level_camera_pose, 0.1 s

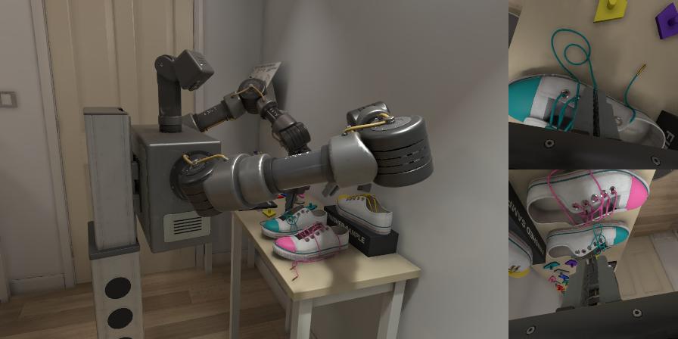R 233 293 909, -29 81 51, -87 0 -49, 12. L 145 417 1118, -11 96 25, 87 -3 49, 3. Base. Camera 507, 1 25 97, 100 -4 0
R558573477471581551413500451012 L536604529489596525587497549003 B500500500

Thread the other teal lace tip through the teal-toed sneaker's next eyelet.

R558573478471581551413500451012 L536605530502599510587493549006
